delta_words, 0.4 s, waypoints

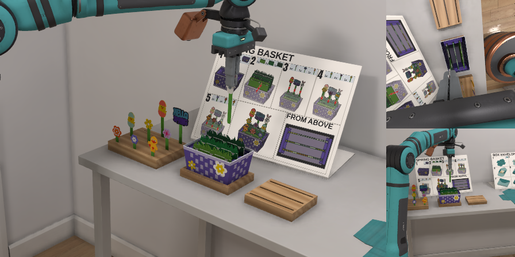R 106 478 1460, -1 100 1, -64 0 -77, 1. Camera 735, 1 38 92, 100 -3 0

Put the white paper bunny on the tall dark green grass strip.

R right 22 down 30 near 23 tipaway 0 close 1
